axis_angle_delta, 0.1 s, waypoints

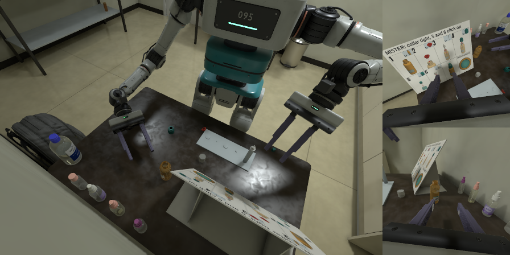R 566 -204 69, 58 75 -31, 79 -61 0, 72. L 481 223 251, 58 -27 -77, -42 -91 0, 40. Base. Camera 828 73 695, -58 -19 -79, -38 92 6

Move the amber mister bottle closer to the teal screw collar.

right position: 0.2 7.0 -1.2; rotation: 0.00 -0.04 1.00 10.0
left position: 0.0 0.0 0.0; rotation: -0.76 -0.38 -0.52 0.1; gripper: 4.1
base: 0.0 0.0 0.0
